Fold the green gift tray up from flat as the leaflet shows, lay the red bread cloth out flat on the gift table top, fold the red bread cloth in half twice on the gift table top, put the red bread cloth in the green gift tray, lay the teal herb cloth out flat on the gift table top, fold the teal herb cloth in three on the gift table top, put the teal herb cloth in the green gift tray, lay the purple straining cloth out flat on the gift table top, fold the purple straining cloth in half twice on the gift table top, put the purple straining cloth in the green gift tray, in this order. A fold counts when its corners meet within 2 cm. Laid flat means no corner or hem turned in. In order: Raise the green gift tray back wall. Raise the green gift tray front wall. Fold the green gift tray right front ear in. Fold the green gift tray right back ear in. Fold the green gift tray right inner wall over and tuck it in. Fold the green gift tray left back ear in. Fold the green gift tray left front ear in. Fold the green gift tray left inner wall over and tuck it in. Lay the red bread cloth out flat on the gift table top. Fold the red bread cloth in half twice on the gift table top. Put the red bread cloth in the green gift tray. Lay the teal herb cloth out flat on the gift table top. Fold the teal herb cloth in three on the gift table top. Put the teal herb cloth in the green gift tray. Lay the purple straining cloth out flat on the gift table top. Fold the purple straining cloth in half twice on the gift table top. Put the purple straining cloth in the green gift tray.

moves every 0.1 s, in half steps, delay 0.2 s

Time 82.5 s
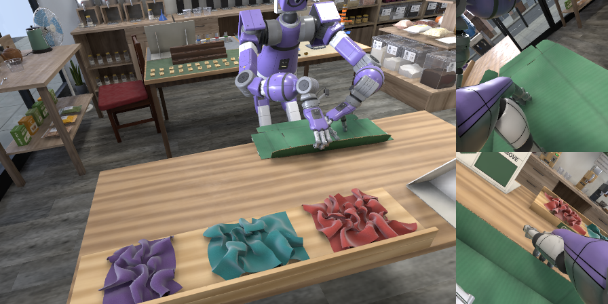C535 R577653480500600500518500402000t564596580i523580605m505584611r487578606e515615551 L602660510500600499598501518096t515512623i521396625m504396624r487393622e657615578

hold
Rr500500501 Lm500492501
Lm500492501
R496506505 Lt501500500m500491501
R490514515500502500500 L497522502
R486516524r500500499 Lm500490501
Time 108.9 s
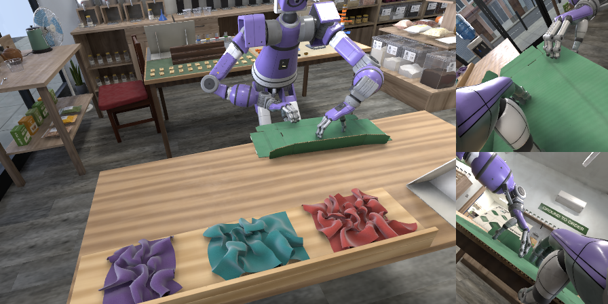C535 R566663541537565433531424444050t515515624i521579625m504579625r488580622e468632601 L601660511498600499599502516096t516509623i521394624m504394625r487393622e657616578

R501482497
R498480501
R500478500
R501478497
R501476497
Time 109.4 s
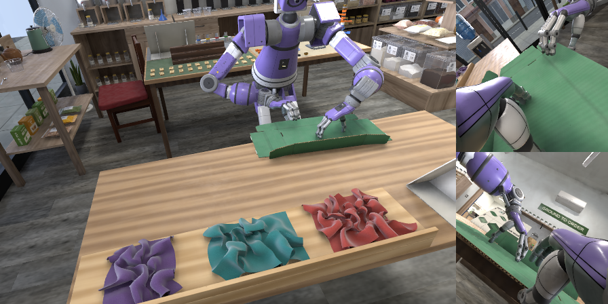C535 R566658540537565433531424443051t515513624i521579625m504579625r488580622e468631600 L601660511498600499599502516096t516509623i521394624m504394625r487393622e657616578

R500474493503502501500t500504500
R501474490506504503500t500506500
R503472485513506506500t500508500 Lt500499500
R503472482517508509500t500510499
R504476479517510509500t500512499
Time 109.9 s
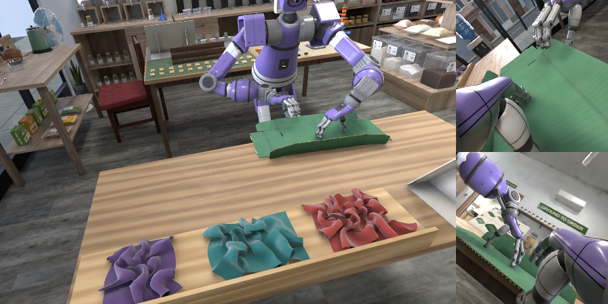C535 R566653538536566434531425442056t515508625i521579625m504579625r488580622e467630599 L601660511498600499599502516096t516509623i521394624m504394625r487393622e657616578

R505478476518510508500t500513499e518498460
R505480472518510508500t500514499
R506484471518508508500t501515499
R507486468518508508500t501516499
R505488469516508507500t502517499
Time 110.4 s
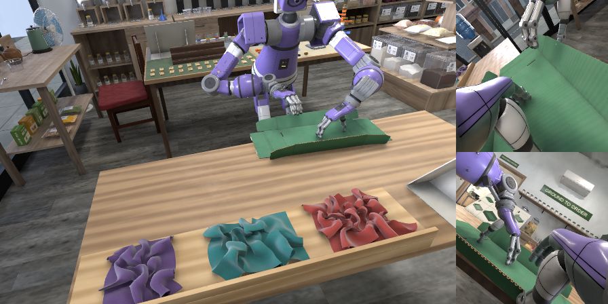C535 R566648534526577441531436430056t514508624i521579625m504579625r488580622e471629590 L601660510498600498599502516096t515508622i521394624m503393625r487393622e657616578

R504492479509506504500t502517499 Lt501500500
hold
Rt502515498 Lm502508502
hold
Rt502514498 Lm503508502
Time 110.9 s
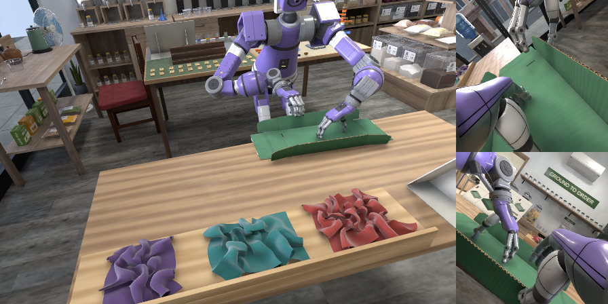C535 R567646528519585450529447420051t514513625i521579625m504579625r488580622e476630583 L601660510498600498599502517096t515508622i521394624m501394625r487393622e657616578

Lm503508502
Lm504508502
Rt501511498
Lm504508502
Rt501510499 Lm505508502
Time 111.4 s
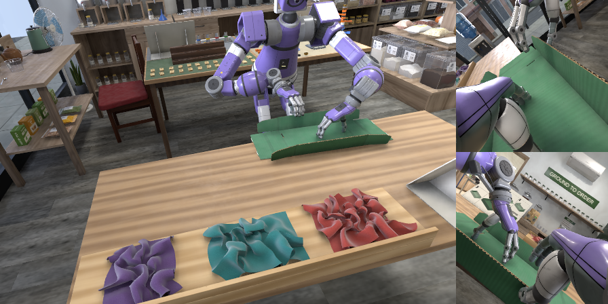C535 R567646528518585450529447420048t515516624i521579625m504579625r488580622e476630583 L601660510498600498598502518096t515508622i521394624m502394625r487393622e657616578

hold
Rt501509499
R500500491503500501500
R499498478505500501500t501509499 Lm505508503
R499498466508500502500t501508499
R502502460509502504500
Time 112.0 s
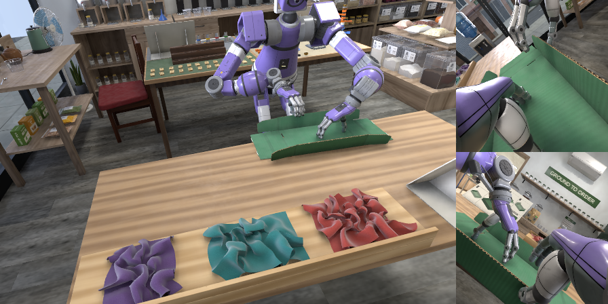C535 R567646528518585451529448420048t515516624i521579625m504579625r488580622e477630583 L601660510498600498598502518096t516508622i521394624m503394625r487393622e657616578

R504506459512504505500 Lt500502501m505509503
R502510460513508506500t499508499e523494468
R502514462513510506500t498507499e524496470
R502518464514510504500e524500477 Lt500499500m505509502
R500522468514510504500e522502483
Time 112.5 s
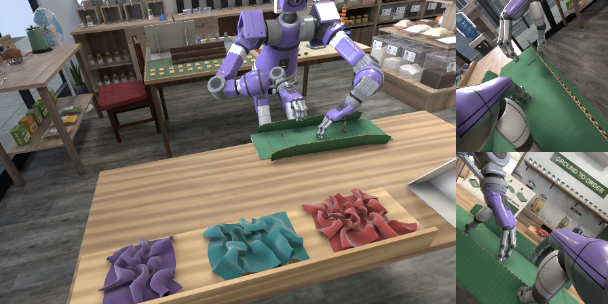C535 R568646520514590459529457415048t517516624i521579625m504579625r488580622e480628576 L601660510498600498598502519096t516510623i521394624m503393626r487393622e657616578

R500522472512508505500t497506500e519500485
R500522475512506505500t497505500 Lt499499500m505510502
R499522478511506503500
R497522483508506502500
R496520489t497506499 Lm505510502
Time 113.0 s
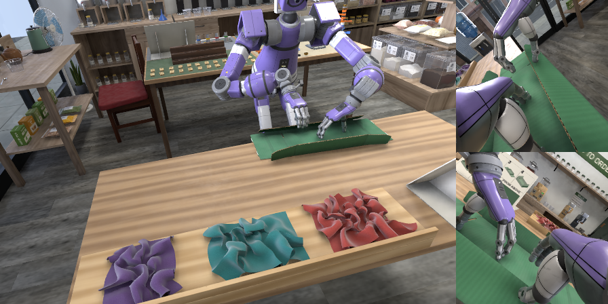C535 R569650514508595471524470408049t516516625i521579625m504579625r488580622e486627570 L601660510498600498598502519096t516509623i521394624m504393625r487393622e657616578

Lt500499500
hold
Rt497506500
R495518491
hold
R494514497498500501500t497506500 Lm504510502
R491500512498496501500
R490490527498492501500 Lt501499500
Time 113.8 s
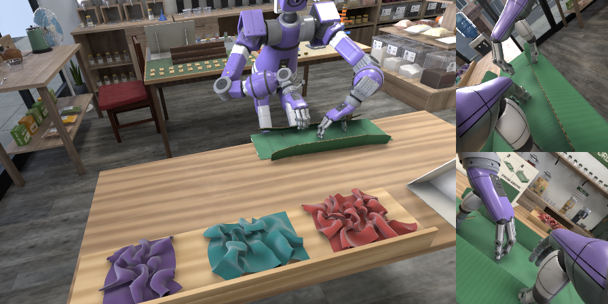C535 R569650513507596474523473406050t515514624i521579625m504579625r488580622e488627569 L601660510498600498598502518096t515509623i521394624m505393625r487393622e657616578

R492484539498490501500
R492488546500490500500t498501499
R493498548500490500500 Lm503509502
R493504548500488500500t499499499 Lm502509502
R495508544500486500500t500499500e470492517
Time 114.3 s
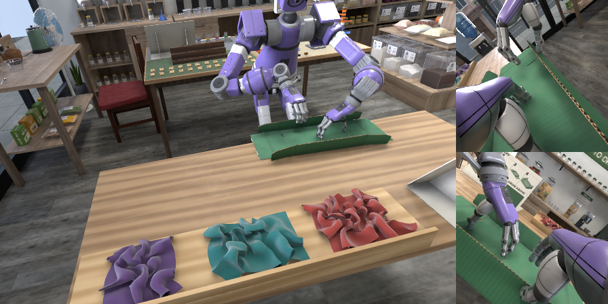C535 R567647521509596474529473408046t513518624i521579625m504579625r488580622e484626571 L601660510498600498598502518096t516509623i521394624m505394625r487393622e657616578

R497508534500488500500t501497500
R498506517t502497501 Lm502509502
R500504504503498501500
hold
Rt501499500 Lt500499500
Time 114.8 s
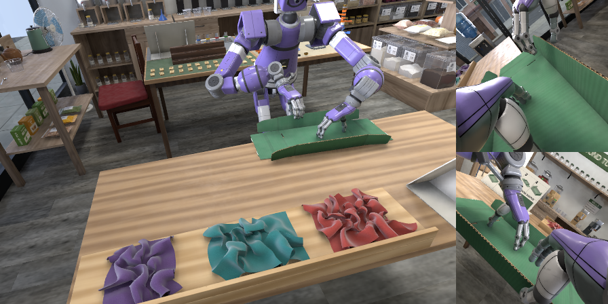C535 R566647531511596474538472412048t514516624i521579625m504579625r488580622e478625575 L601660510498600498598502518096t516509623i521394624m505394625r487393622e657616578

Lm502508502
Lm501508502
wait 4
Lm502508503
hold
hold
Lt500501501
hold
Lt500501500m501508502
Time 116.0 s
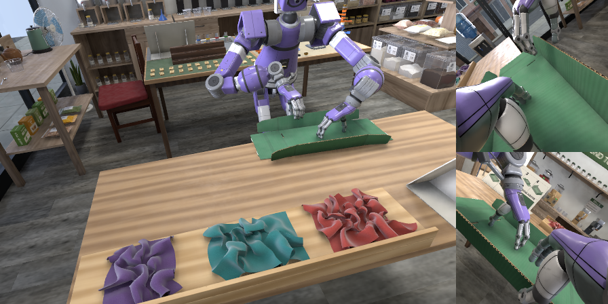C535 R567648531511596475538473412050t515514624i521579625m504579625r488580622e478625575 L601660510498600498598502518096t515509623i521394624m504394625r487393622e657616578

hold
Lt500499500
R495500496t500497500i500503500m500503500r500503500
R472504488496506500500t500495500i500505500m500506500r500505500 L505514504t501498500
R447506480492512498500t500498500i500502500m500503500r500503500 L505508504m502507502
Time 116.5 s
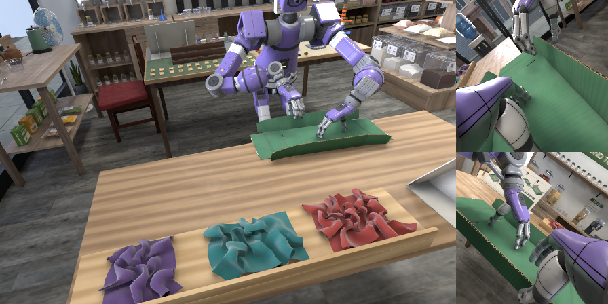C535 R566648531511596475538473412050t515514624i521579625m504579625r488580622e478625575 L601660510498600498598502518096t515509623i521394624m504394625r487393622e657616578

R438506476492514498500t500494500i500506500m500506500r500506500 L502500503t501498500
R433506476492514498500t500498500i500502500m500502500r500502500 L502496503t500503500m502508502
R433508476492514498500t500493500i500507500m500507500r500507500 L498496501502502496500
R434508478492514498500t500498500i500502500m500501500r500502500e456462532 L492500498501504497500m500503500
R436506477492514498500t500493500i500507500m500506500r500506500 L492506498t499502500m499500500
